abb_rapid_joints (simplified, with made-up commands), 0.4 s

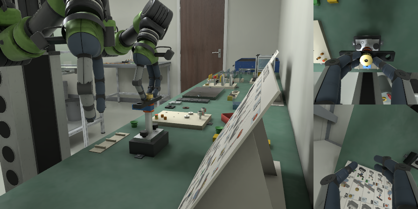R joints 11 -5 121 -29 -87 -137, 442 -348 212, 0 0 -100, -50 87 0, 38, tips 0 -28 145, 12 27 147, -12 27 147. L joints -29 -1 111 35 -94 118, 392 -16 174, 0 5 -100, -14 -99 -5, 28, tips 0 25 144, 12 -19 146, -12 -22 146. Torso joints 816. Base. Camera 711 -693 313, -39 89 -23, 92 39 -3
T_ROB_R: MoveAbsJ [11.5,-4.9,120.8,-28.7,-87.1,-137.4], v10, fine, tool0;
T_ROB_R: g_MoveTo 37.9;
T_ROB_R: Set_thumb [0.0,-28.0,145.3];
T_ROB_R: Set_index [11.5,27.1,146.6];
T_ROB_R: Set_middle [-11.5,26.9,146.6];
T_ROB_L: MoveAbsJ [-29.0,-1.1,110.7,34.8,-93.8,118.3], v10, fine, tool0;
T_ROB_L: g_MoveTo 27.9;
T_ROB_L: Set_thumb [0.0,24.8,144.4];
T_ROB_L: Set_index [11.5,-18.8,145.9];
T_ROB_L: Set_middle [-11.5,-21.6,146.1];
Set_torso [815.6];
Set_base [0.0,0.0,0.0];

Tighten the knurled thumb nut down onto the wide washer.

T_ROB_R: MoveAbsJ [11.4,-4.7,120.6,-28.8,-87.1,-137.4], v10, fine, tool0;
T_ROB_R: Set_thumb [0.0,-28.2,145.8];
T_ROB_R: Set_index [11.5,26.7,146.3];
T_ROB_R: Set_middle [-11.5,26.8,146.6];
T_ROB_L: MoveAbsJ [-34.7,-6.3,116.0,10.8,-73.0,163.3], v300, fine, tool0;
T_ROB_L: g_MoveTo 32.5;
T_ROB_L: Set_thumb [0.0,26.0,144.3];
T_ROB_L: Set_index [11.5,-23.3,145.9];
T_ROB_L: Set_middle [-11.5,-24.8,146.2];
Set_base [0.1,0.0,0.0];
